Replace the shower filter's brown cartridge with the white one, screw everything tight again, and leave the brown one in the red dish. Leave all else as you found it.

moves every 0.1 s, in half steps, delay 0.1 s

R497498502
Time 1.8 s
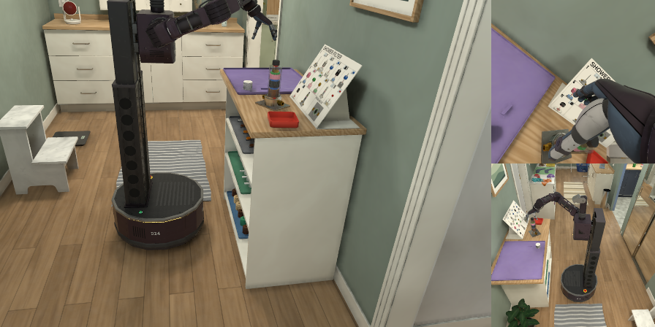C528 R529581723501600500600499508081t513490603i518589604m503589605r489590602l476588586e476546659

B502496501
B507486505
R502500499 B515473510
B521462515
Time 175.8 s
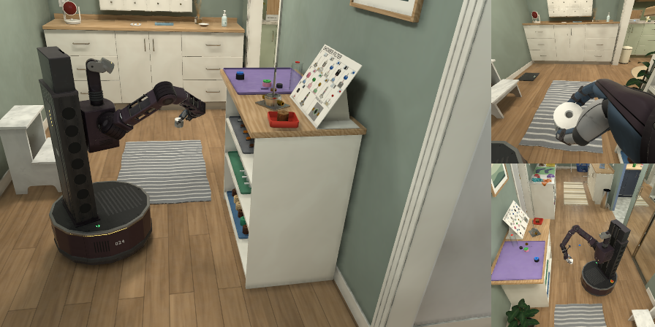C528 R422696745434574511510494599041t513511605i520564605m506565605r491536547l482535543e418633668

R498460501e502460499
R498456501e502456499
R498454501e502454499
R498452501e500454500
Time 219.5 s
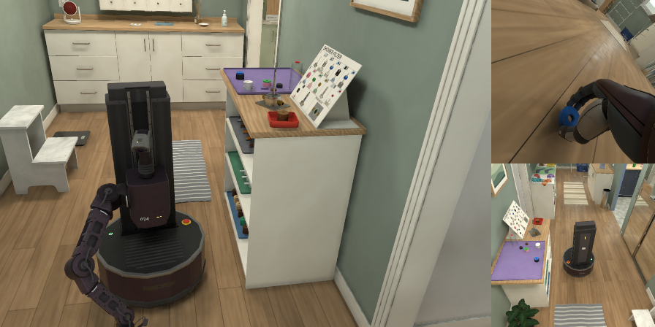C528 R406859493499600499524499403032t512517604i520561605m506563605r492535548l482535543e356763529

R504414503500498500500r499501499e470438480
R507388505500496500500e465418478
R510370510500494500500e464408481
R514362517500490500500t502520495i499489498e467406486
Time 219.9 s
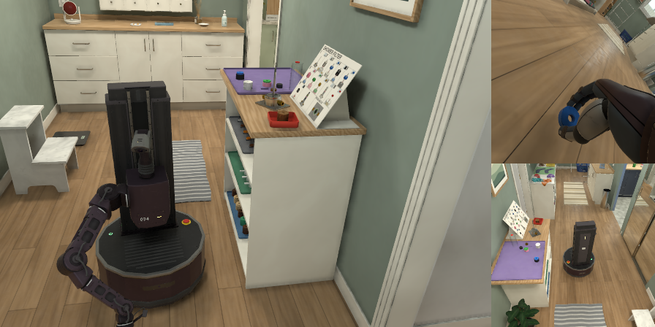C528 R407837495500600499526499403032t512517604i520561605m506563605r491536547l482535543e349749526

R516360521501488502500e470404492
R516360525501488502500e473404497
R514358529501488502500t502518496i499491498m499492498
R513356532500488500500t502516496i498492498e474406510
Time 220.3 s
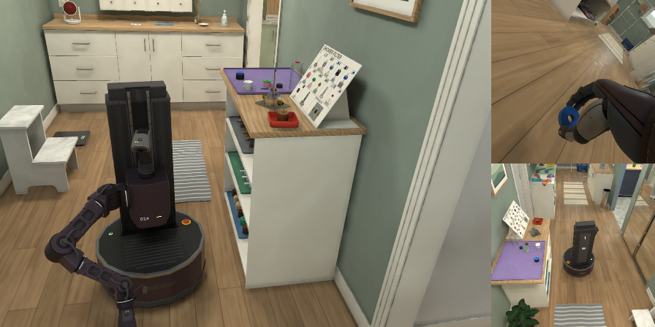C528 R410813498500600498532499405032t512517604i521560605m506563605r491536547l482535543e344730525

R515358531502488499500t502515497m500493498e481406515
R518362529503488501500t501514497i499493498m500494498e489410518
R521362529501488502500t501516496i499492498m501493498e489412522
R524358530501488502500t501519496i499491498m500492498e494412526
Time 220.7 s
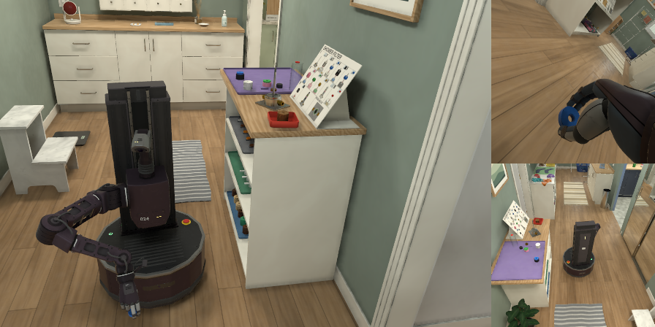C528 R414782505500600499541499409032t513517604i520561605m505563605r491536547l482535543e340712528

R527360531500488500500t501521494i498489498m500490497e500414530
R530362534500490500500t501523494
R527372533501492502500
R522384531t502521494
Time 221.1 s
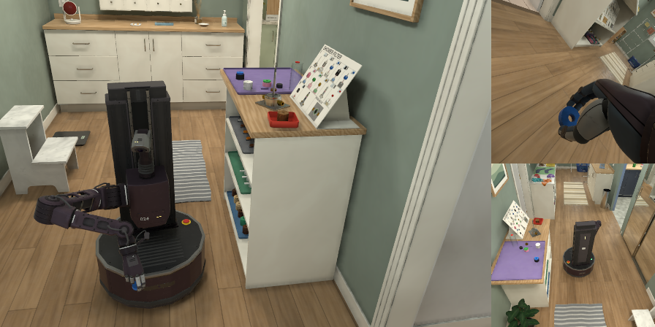C528 R418758511500600498546498411032t512517604i520560605m505563605r491536547l482535543e340696534

R516410525t502519495i499490498
R512438518502498499500t501517496i499491498m501492498e505466520
R506466510t501512498i499493499m501494499
Rt500509498i499495499m501495499
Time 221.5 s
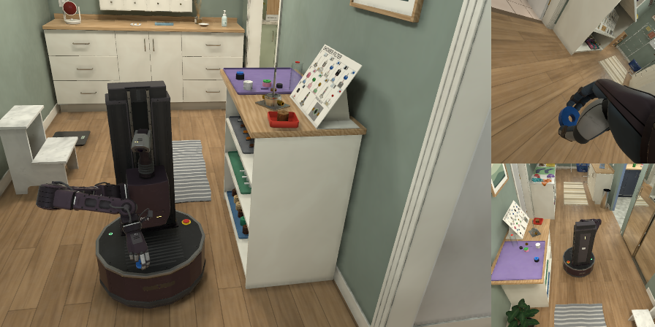C528 R421742515500600499548499412032t512517604i520560605m505564605r491536547l482535543e341689538

Rt500508498m500496499
Rt500508499i499496499
Rt501511498i499495499m500495499
Rt501515497i499493498m500493498
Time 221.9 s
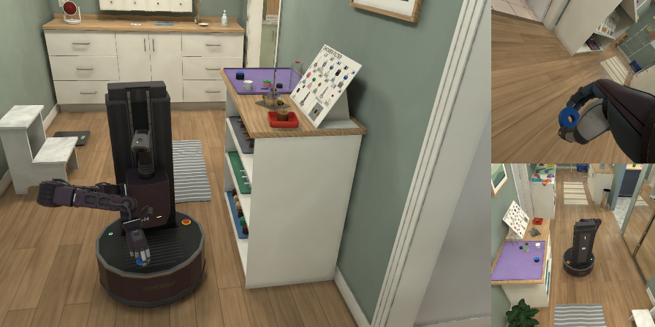C528 R421741515500600499548499412033t512516604i520560605m505564605r491536547l482535543e341689538

Rt502517496
R503500501t502517496i499492498m500492498
hold
hold
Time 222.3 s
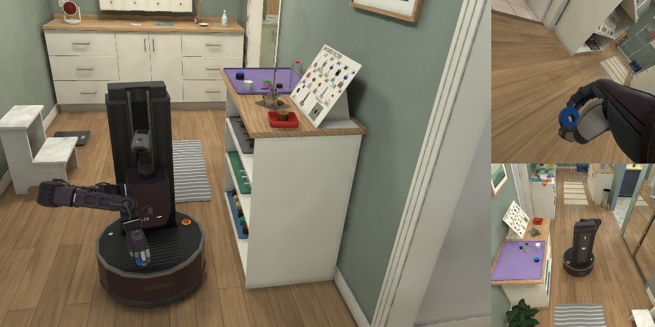C528 R421741515500600499548499412032t512517604i520560605m505563605r491536547l482535543e341689538

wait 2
R500496500
R500488500e500488500
R501478502e500478500
R501470502e500468500
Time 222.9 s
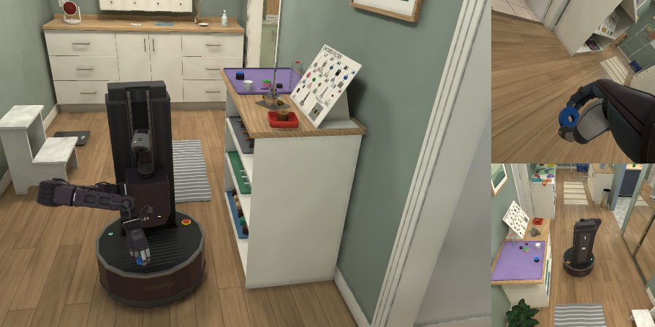C528 R421739515500600499548499412032t512517604i520560605m505563605r491536547l482535543e341687538

R501464502e500464500
R501454502e500458500
R501448502e498454501
R500444500e499452503
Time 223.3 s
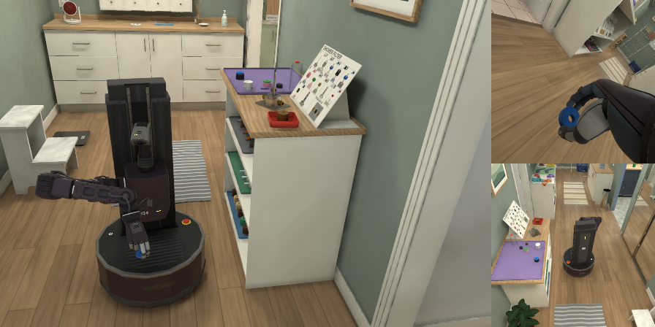C528 R421730515500600499548499412032t512517604i520560605m505563605r491536547l482535543e341679538

R500450500e498454501
R501452502e500454500
R501454502e500454500
R501454502e500454500
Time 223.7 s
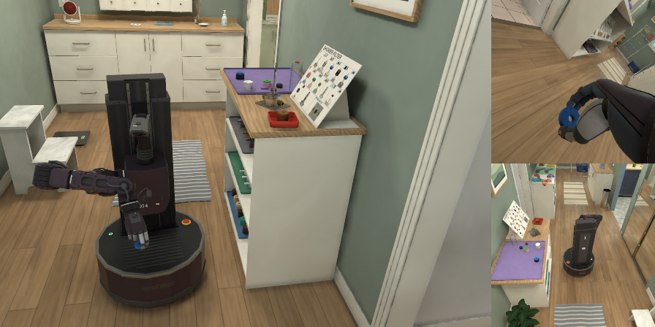C528 R421720515500600499548499412032t512517604i520560605m505563605r491536547l482535543e341669539

R501454502e500454500
R501454502e500454500
R500454500e500454500
R502454499e500454500
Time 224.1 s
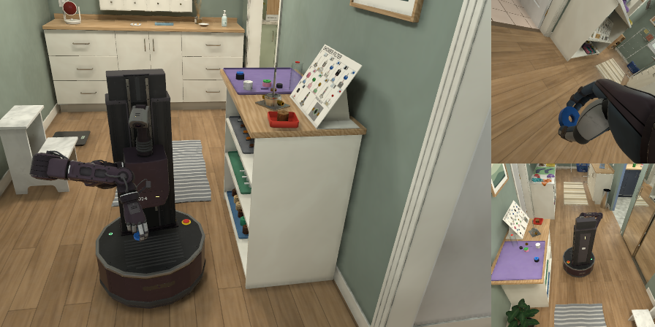C528 R421711515500600499548499412032t512517604i520560605m505563605r491536547l482535543e341660539

R503456501e500456500
R501456502e500458500
R501456502e499458498
R501454502e500454500
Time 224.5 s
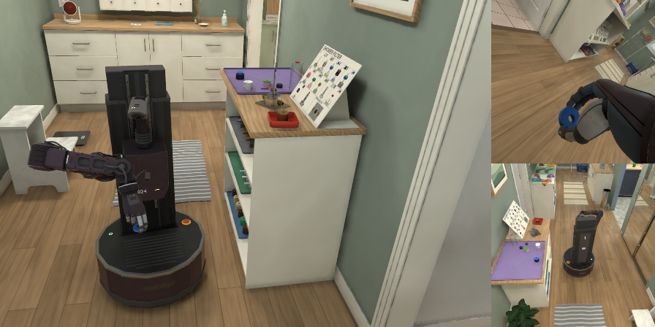C528 R421702515500600499548499412032t512517604i520560605m505563605r491536547l482535543e341651539

R501452502e500454500
R501452502e500454500
R500454500e500454500
R501452502e500454500
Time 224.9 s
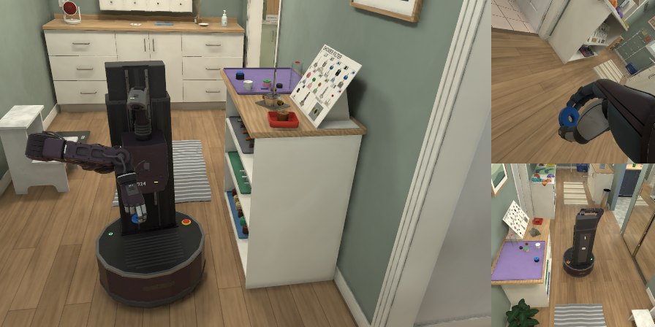C528 R421693515500600499548500412032t512517604i520560605m505563605r491536547l482535543e341642539

R501452502e500454500
R501454502e500454500
R500454500e500454500
R501452502e500454500
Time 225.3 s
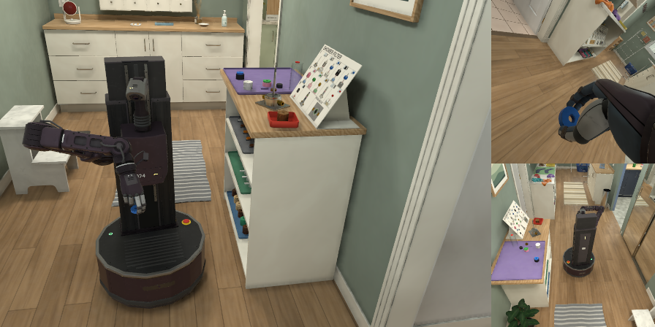C528 R421683515500600499548499412032t512517604i520560605m505563605r491536547l482535543e341632539

R501452502e500454500
R501454502e500454500
R503456501e500454500
R503454501e500454500
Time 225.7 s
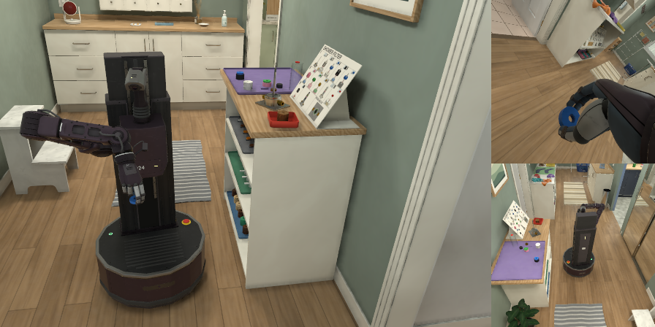C528 R421674515500600499548499412032t512517604i520560605m505563605r491536547l482535543e341623539

R501454502e500454500
R501458502e499456498
R501464502e501458497
R501474502e501468497
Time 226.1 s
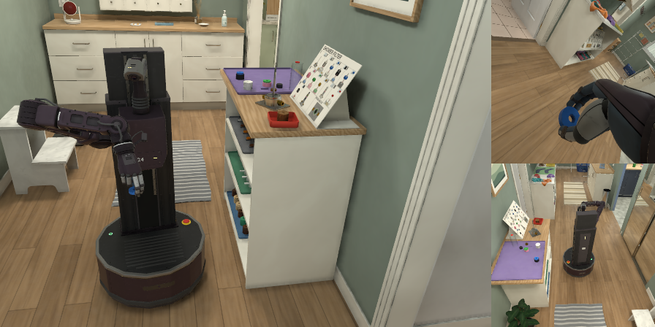C528 R421666515500600499548499412032t512517604i520560605m505563605r491536547l482535543e341614538

R501482502e500480500
hold
hold
hold
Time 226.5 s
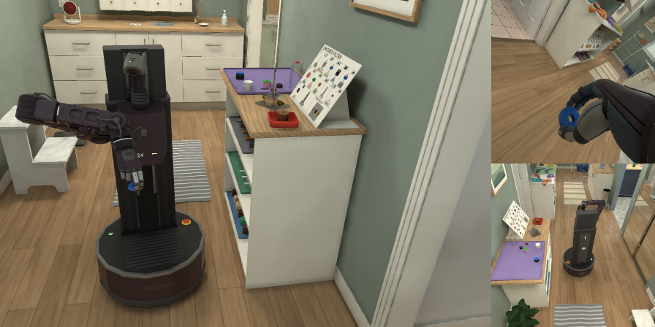C528 R421664515500600499548500412032t512517604i520560605m505563605r491536547l482535543e341611538

hold
R501492502e500494500
R501482502e500484500
R501474502e500476500
R503468501e500468500
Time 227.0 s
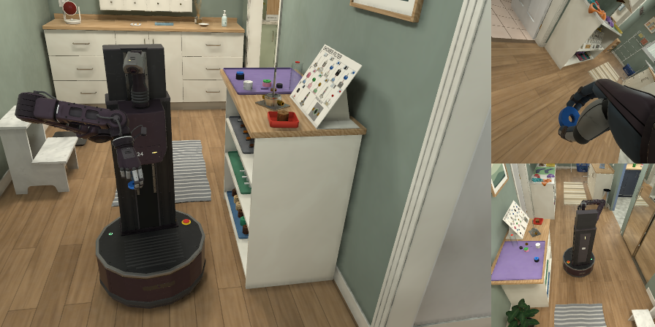C528 R421661515500600499548499412032t512517604i520560605m505563605r491536547l482535543e341609538

R503460501e500462500
R501450502e498456501
R501444502e499452503
R501446502e499452503
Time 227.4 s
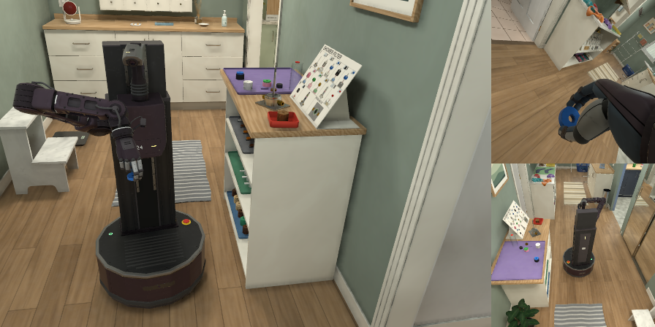C528 R421651515500600499548499412032t512517604i520560605m505564605r491536547l482535543e341600538

R501454502e500456500
R501454502e500456500
R501454502e500456500
R501452502e498454501
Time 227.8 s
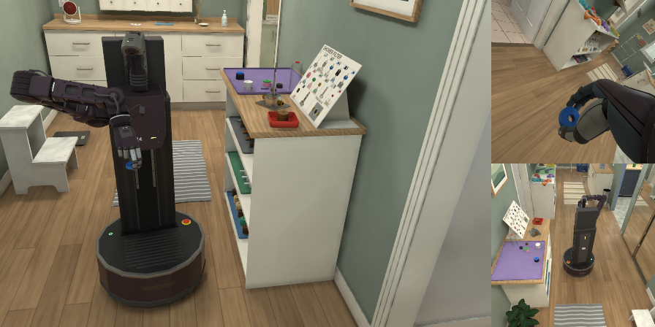C528 R421642515500600499548499412032t512517604i520560605m505564605r491536547l482535543e341591539

R501456502e500456500
R501454502e500456500
R501456502e500456500
R501454502e500454500
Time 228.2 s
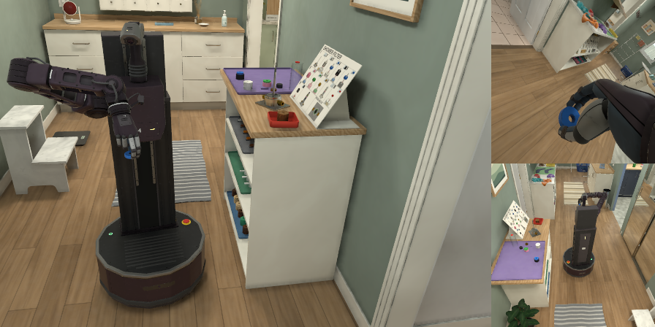C528 R421633515500600499548499412032t512517604i520560605m505564605r491536547l482535543e341582539

R503452501e500452500
R503452501e500454500
R501456502e500456500
R501454502e498456501
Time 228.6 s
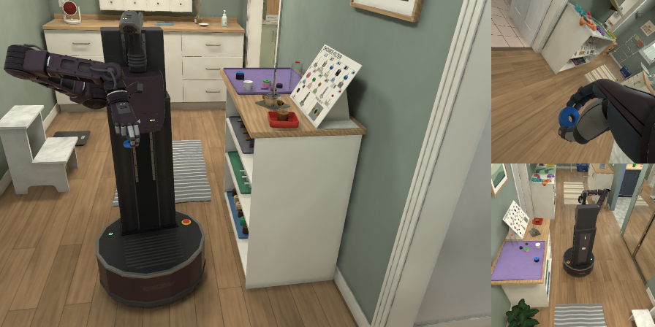C528 R421624515500600499548500412032t512517604i520560605m505564605r491536547l482535543e341573539

R501454502e500456500
R502454503e500456500
R502456503e500456500
R501458502e500458500
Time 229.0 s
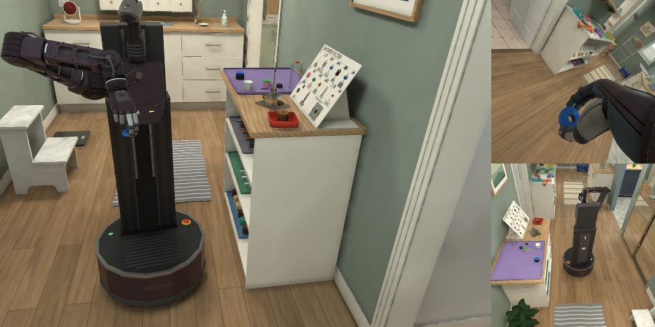C528 R421615515500600499548499412032t512517604i520560605m505564605r491536547l482535543e341564539

R503456501e500456500
R503454501e500456500
R501454502e500456500
R501456502e498456501
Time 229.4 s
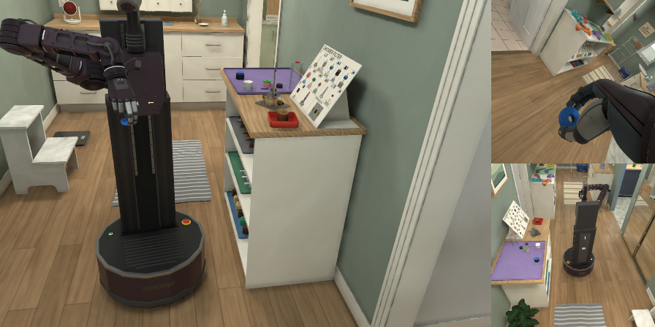C528 R421606515500600499548499412032t512517604i520560605m505564605r491536547l482535543e341555539

R501456502e498456501
R501454502e500456500
R502454503e500456500
R502456503e500458500
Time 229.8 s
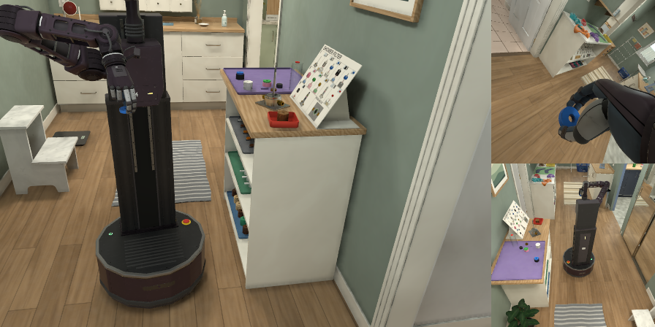C528 R421597515500600499548499412032t512517604i520560605m505564605r491536547l482535543e341546539

R501458502e500458500
R503460501e499458498
R503464501e501458497
R502470503e501464497
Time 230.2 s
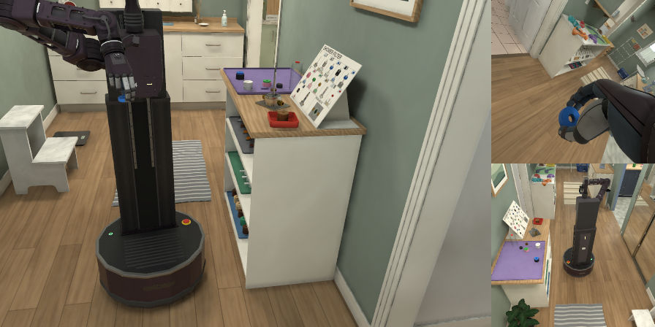C528 R421589515500600499548499412032t512517604i520560605m505564605r491536547l482535543e341537538

R501478502e499474498
R501488502
hold
hold
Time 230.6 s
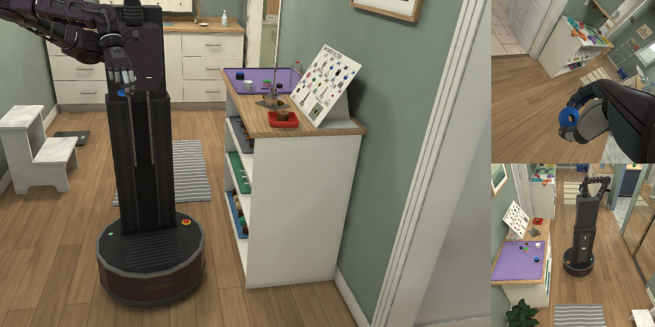C528 R421586515500600499548500412032t512517604i520560605m505564605r491536547l482535543e341534538

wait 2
B500500501
Ri498492499 B499502506
B499504513
R504498503498500501500 B498507521
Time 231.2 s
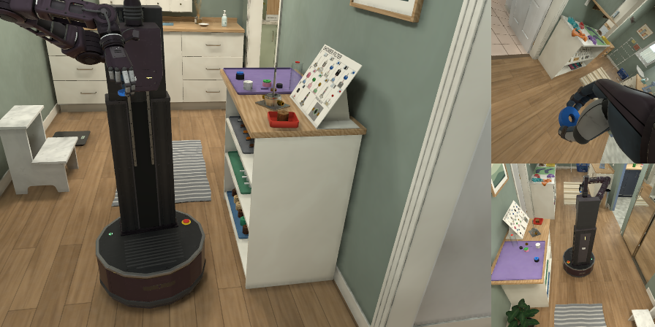C528 R423586516500600499549499413032t512517604i520560605m505564605r491536547l482535543e344534538

B497509528
B496512535
Rt502515497m501492498 B496514542
Rt502514497 B495515548
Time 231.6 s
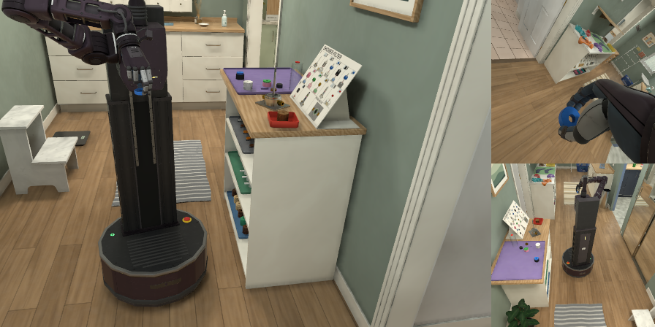C528 R437586521500600499557499418032t512517604i520560606m505564605r491536547l482535543e358534535

Ri499493498m501493498 B495517554
B494519559
Rt500513497 B493520564
Rt500514497 B492522569
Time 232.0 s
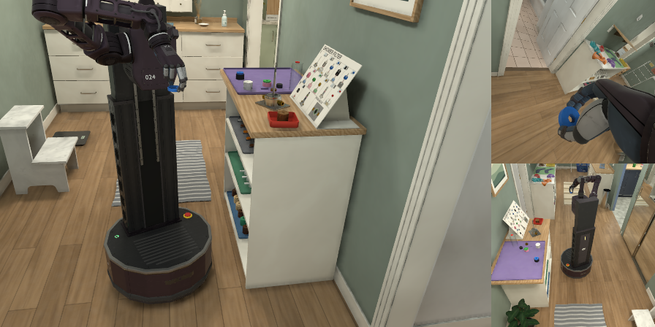C528 R461586533500600499570499429032t513517604i520560605m506563605r491536547l482535543e381534534

Rt501516497i498492499m500492498 B492523573
Rt501517497 B492524576
B491525579
Rt501516497i499492498 B491525580
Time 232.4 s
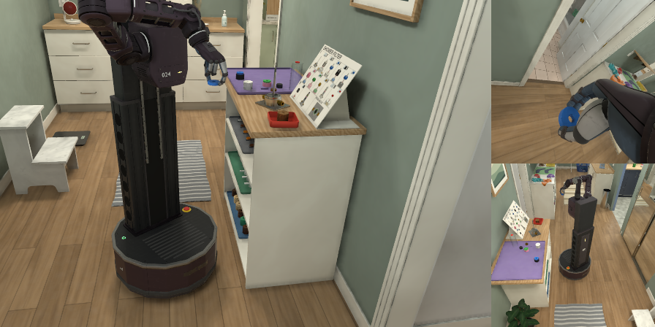C528 R489586556500600499584499446032t513517605i519560606m506563605r491536547l482535543e412534540

Rt501513497i499493498m500493498 B491526582
Rt501511498i499494499m500495499 B491526583
Rt501509498i499496499 B490527583
Rt501510498 B490527584
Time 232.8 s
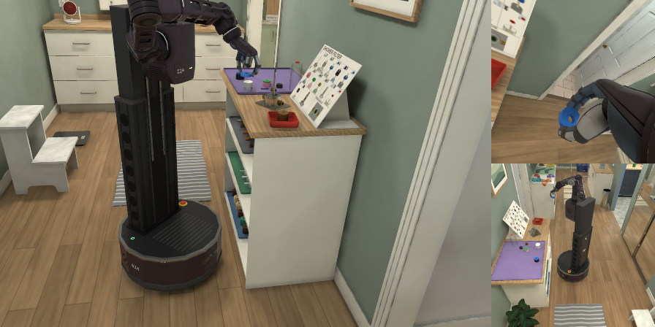C528 R515586593501600499596499472033t513516605i519560606m506564605r491536547l482535543e442534553

Rt501511498i499495499 B491526583
Rt501513498i499494499m500494499 B491525581
Rt501516497i499492499m499493498 B491525579
Rm499492498 B491524577
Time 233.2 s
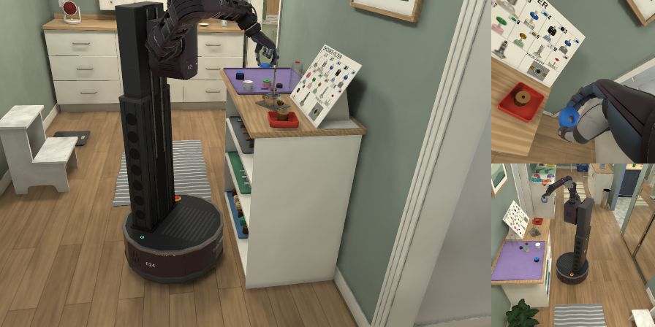C528 R528586625501600499600499493033t513517605i519561605m506564605r491536547l482535543e468534573

Rt501515497 B492523573
Rt501513497i499493498m500493498 B493522569
Rt500510498i500495498m500494498 B493520563
Rt500509499i500496499m501495499 B493519559
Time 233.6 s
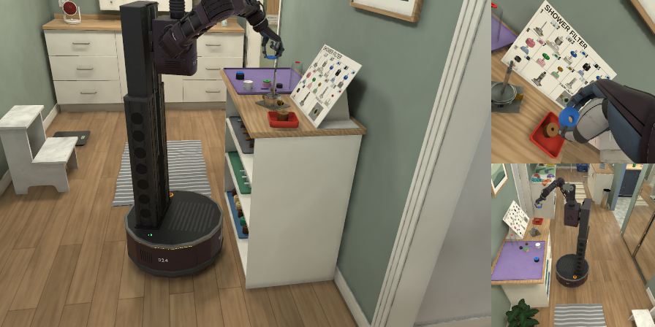C528 R534586660501600499599499515032t513517605i519560606m505563605r491536547l482535543e486534595

Rt500510498 B494517553
Rt500515497i499494499m500494498 B495515547
Rm500493498 B496513541
Rt501514497 B497511534
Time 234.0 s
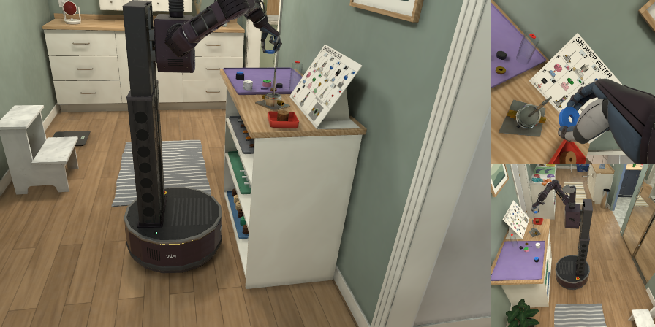C528 R533586685501600499595499530033t512517605i520560605m506564605r491536547l482535543e495534612

Rt501513498 B498509527
B498506520
B499504514
Rt501512498m500494499
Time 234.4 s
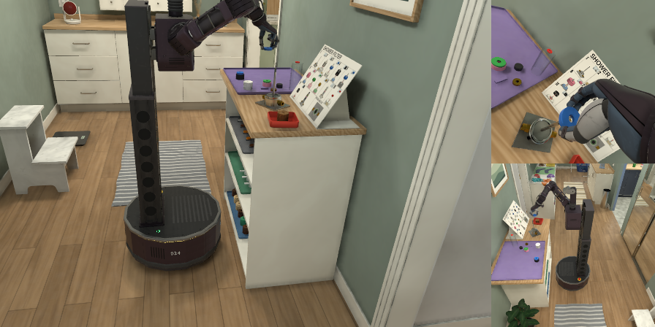C528 R531586697501600499593499537033t512517605i520560605m506564605r491536547l482535543e499534621

Rt501511498i499495499
Rt501510498m500495499
Rt501509498i499496499
hold
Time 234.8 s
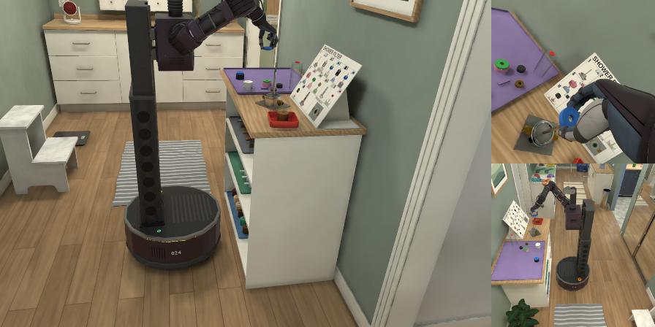C528 R531586697501600500593499538033t512517605i520560605m506564605r491536547l482535543e499534621

Rt502510498
Rt502513497i499494499m500493498
Rt502516497i499492499m499492498
Rt501517497
